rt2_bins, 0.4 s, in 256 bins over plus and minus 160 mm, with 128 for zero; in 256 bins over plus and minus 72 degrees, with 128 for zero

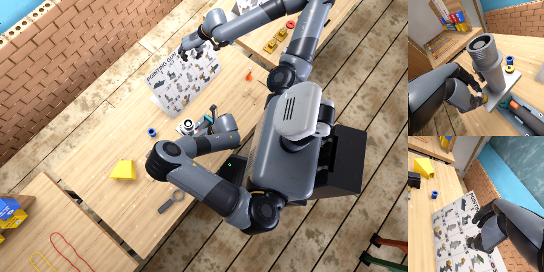R 471 -370 334, 0 0 -100, 94 35 0, 33, tips 17 22 123, 26 72 125, 6 72 124, -13 40 67. L 344 -47 206, 10 -15 -98, -69 -72 4, 1, tips 17 -33 123, 24 -56 125, 6 -45 64, -14 -43 56. Base. Camera 229 252 1302, 8 -28 -96, -96 -28 0

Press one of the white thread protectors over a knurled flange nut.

0 128 128 128 128 128 128 166 128 128 128 128 128 128 128 128 128 128 128 128 128 128 123 128 128 128 255 128 128 128 128 128 128 128 128 128 128 128 128 128 128 128
